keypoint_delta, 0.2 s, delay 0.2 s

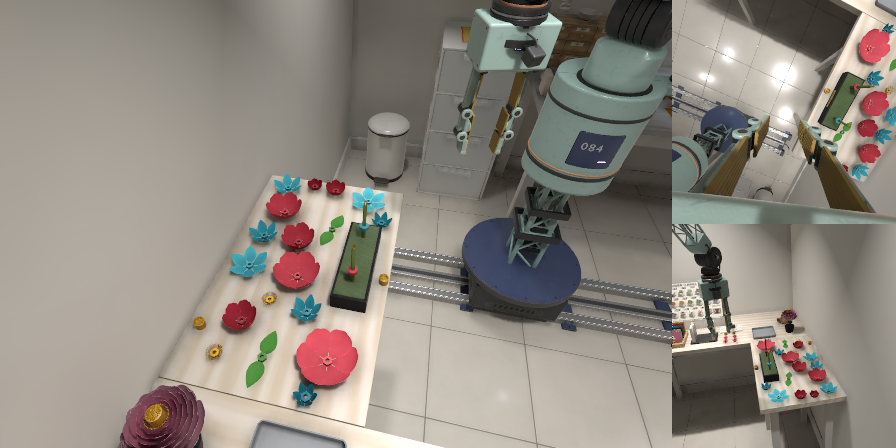R 296 444 692, 0 100 0, -100 0 -5, 58. Base. Camera 788, 0 70 71, 100 0 0

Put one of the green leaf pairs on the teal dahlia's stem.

R501500501493500498504499498
